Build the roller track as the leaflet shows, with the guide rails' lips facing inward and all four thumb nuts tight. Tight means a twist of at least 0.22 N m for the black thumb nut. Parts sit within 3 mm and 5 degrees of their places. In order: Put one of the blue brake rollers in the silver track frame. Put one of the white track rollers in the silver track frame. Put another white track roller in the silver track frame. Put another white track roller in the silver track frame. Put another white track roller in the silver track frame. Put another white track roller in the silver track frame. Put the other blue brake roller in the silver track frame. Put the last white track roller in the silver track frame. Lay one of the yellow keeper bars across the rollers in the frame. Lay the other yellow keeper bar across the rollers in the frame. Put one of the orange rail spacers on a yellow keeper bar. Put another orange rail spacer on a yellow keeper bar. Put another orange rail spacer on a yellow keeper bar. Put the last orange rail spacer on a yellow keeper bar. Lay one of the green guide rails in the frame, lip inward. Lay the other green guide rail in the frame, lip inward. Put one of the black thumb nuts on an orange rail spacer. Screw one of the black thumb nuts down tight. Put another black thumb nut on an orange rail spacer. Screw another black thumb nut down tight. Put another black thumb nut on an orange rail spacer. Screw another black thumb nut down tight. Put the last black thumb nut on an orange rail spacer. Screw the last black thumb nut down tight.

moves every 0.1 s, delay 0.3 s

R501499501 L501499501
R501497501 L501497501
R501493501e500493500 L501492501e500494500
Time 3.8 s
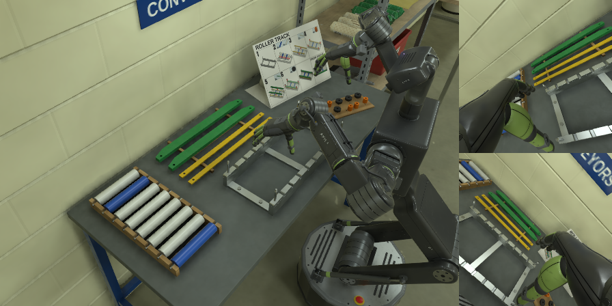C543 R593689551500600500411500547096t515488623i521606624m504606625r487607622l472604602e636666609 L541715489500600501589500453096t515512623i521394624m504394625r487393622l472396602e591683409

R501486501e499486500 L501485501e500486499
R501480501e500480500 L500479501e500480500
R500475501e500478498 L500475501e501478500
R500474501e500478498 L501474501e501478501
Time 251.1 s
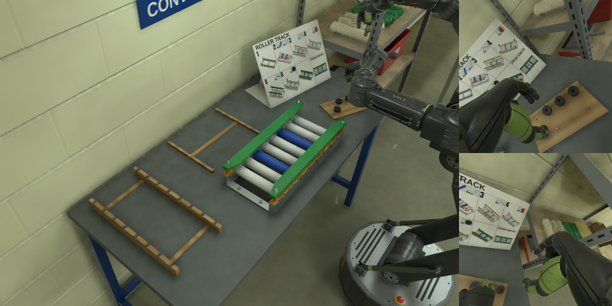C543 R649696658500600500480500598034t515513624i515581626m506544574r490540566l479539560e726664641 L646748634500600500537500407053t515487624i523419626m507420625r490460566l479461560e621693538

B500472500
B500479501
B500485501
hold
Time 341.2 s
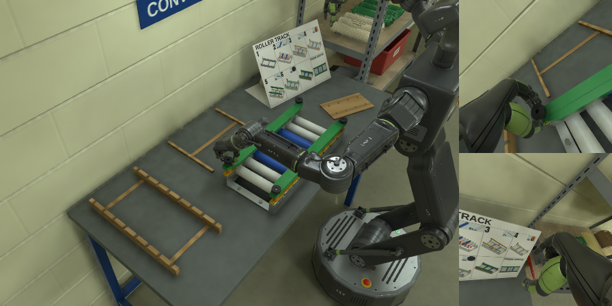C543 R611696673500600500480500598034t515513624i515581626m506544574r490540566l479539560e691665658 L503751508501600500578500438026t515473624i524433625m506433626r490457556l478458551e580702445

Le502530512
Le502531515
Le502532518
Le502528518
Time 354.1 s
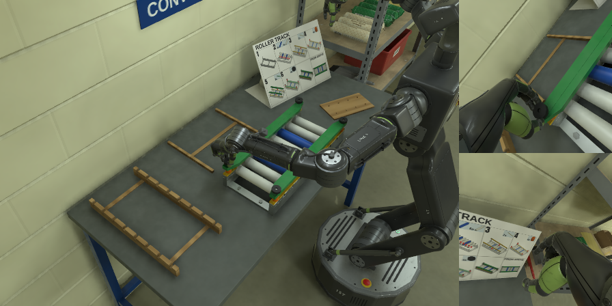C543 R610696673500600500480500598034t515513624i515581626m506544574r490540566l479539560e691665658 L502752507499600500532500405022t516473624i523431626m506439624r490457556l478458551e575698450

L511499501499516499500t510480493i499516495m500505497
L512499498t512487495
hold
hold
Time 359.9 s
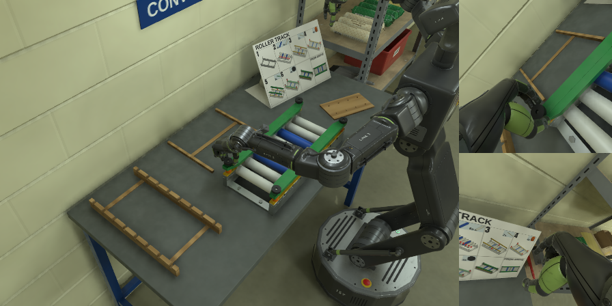C543 R611696673500600500480500598034t515513624i515581626m506544574r490540566l479539560e691665658 L503752508500600500560500420037t523479624i523426625m505428624r490460560l478461555e578695446

Lt498500500r500500502l501500502
L502494500r500500502l501500502
L502483500t499500500r500500502
L504469497
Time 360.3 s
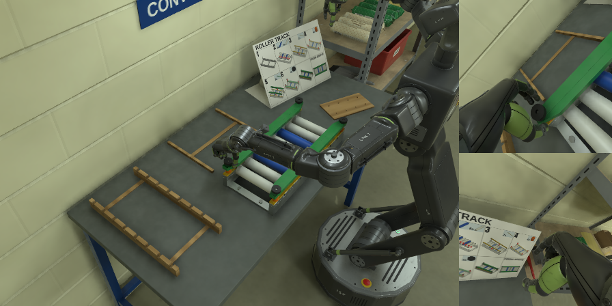C543 R611696673500600500480500598034t515513624i515581626m506544574r490540566l479539560e691665658 L503752508500600500560500420046t516484625i524423625m506422625r490460563l478461558e578695446

L512456491r500500502
L518451487
L517461488
L512476491
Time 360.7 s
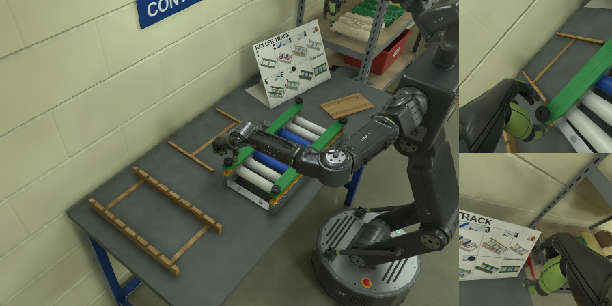C543 R611696673500600500480500598034t515513624i515581626m506544574r490540566l479539560e691665658 L504743507500600500560500420046t515484625i524423625m506423625r490460565l479461559e580691443

L506489496
hold
hold
hold
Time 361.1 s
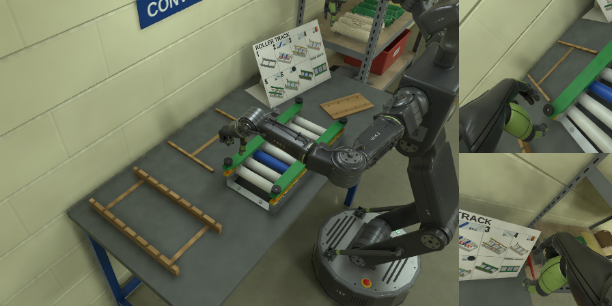C543 R611696673500600500480500598034t515513624i515581626m506544574r490540566l479539560e691665658 L510729503500600500560500420046t515484625i524423625m506423625r491460566l479461559e584687439

hold
hold
hold
hold
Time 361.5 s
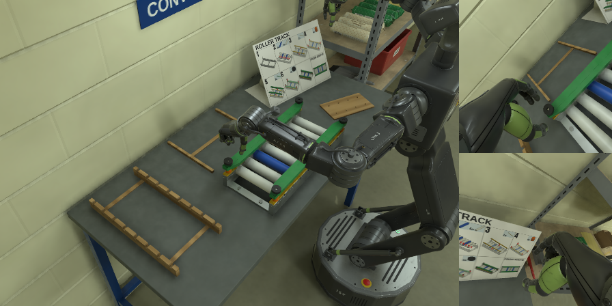C543 R611696673500600500480500598034t515513624i515581626m506544574r490540566l479539560e691665658 L510729503500600500560500420046t515484625i524423625m506423625r491460566l479461559e584687439

hold
hold
hold
hold
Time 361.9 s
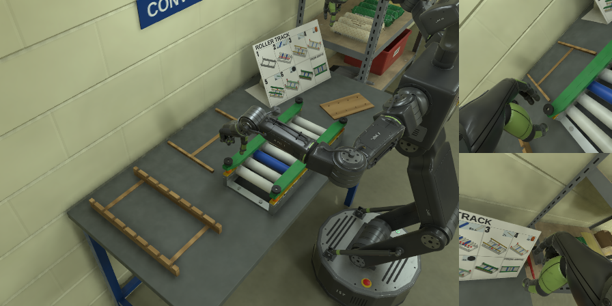C543 R611696673500600500480500598034t515513624i515581626m506544574r490540566l479539560e691665658 L510729503500600500560500420046t515484625i524423625m506423625r491460566l479461559e584687439

hold
hold
hold
hold
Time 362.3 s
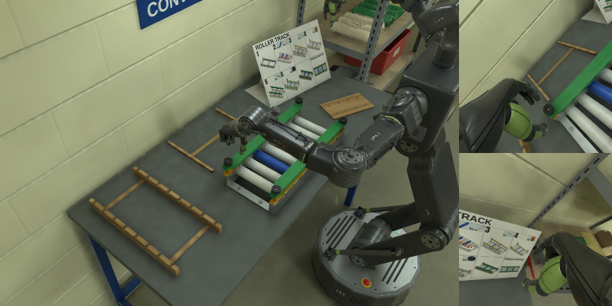C543 R611696673500600500480500598034t515513624i515581626m506544574r490540566l479539560e691665658 L510729503500600500560500420046t515484625i524423625m506423625r491460566l479461559e584687439

hold
hold
hold
hold
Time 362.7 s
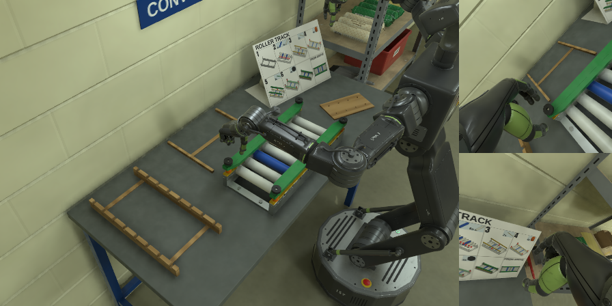C543 R611696673500600500480500598034t515513624i515581626m506544574r490540566l479539560e691665658 L510729503500600500560500420046t515484625i524423625m506423625r491460566l479461559e584687439

done
